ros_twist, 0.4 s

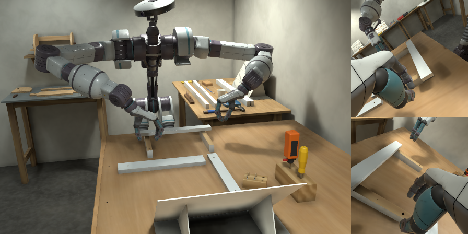R 620 -97 895, 0 0 -100, 0 100 0, 59, tips 22 18 153, 30 98 154, 6 98 154. L 502 321 917, 0 -14 -99, 0 99 -14, 1, tips 22 -48 151, 30 -69 153, 6 -71 153. Base. Camera 2153 -198 1496, -94 15 -31, 16 99 -3

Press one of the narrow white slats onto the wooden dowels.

right_twist: {linear: {x: -0.153, y: -0.001, z: 0.014}, angular: {x: 0.00, y: 0.00, z: 0.00}}
right_gripper: {position: 0.028}
right_thumb: {thumb_x: -0.001, thumb_y: 0.031, thumb_z: 0.000}
right_index: {index_x: 0.000, index_y: -0.035, index_z: 0.000}
right_middle: {middle_x: 0.000, middle_y: -0.035, middle_z: 0.000}
left_twist: {linear: {x: -0.056, y: -0.098, z: -0.011}, angular: {x: 0.15, y: 0.00, z: 0.00}}
left_gripper: {position: 0.006}
left_thumb: {thumb_x: -0.001, thumb_y: 0.006, thumb_z: 0.003}
left_index: {index_x: -0.001, index_y: -0.001, index_z: 0.003}
left_middle: {middle_x: 0.000, middle_y: 0.000, middle_z: 0.000}
cmd_vel: {linear: {x: 0.000, y: 0.000}, angular: {z: 0.000}}
